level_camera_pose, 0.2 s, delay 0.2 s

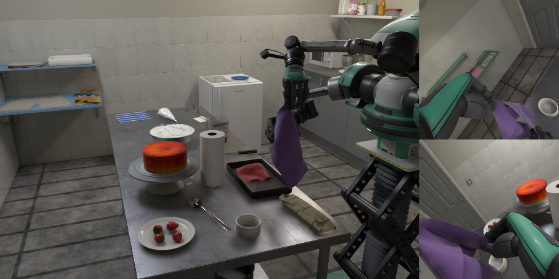R 224 434 1233, -30 37 -88, -95 0 32, 0, tips 15 38 126, 22 51 126, 4 49 127, -12 47 121, -28 50 109. L 256 306 1170, -3 99 -17, 15 17 97, 0, tips 16 -40 125, 21 -52 126, 4 -46 125, -13 -47 121, -28 -49 109. Base. Camera 1594, 0 34 94, 100 1 0
R556609558470537412405500532000t500500500i500500500m500500500r500500500l500500500 L564577542497599483515517597000t500500500i500500500m500500500r500500500l500500500 B500500500

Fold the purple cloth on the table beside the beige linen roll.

Rt502521491i498487495m501493496r500501501l500501500 Lt501480492i499513495m501504498
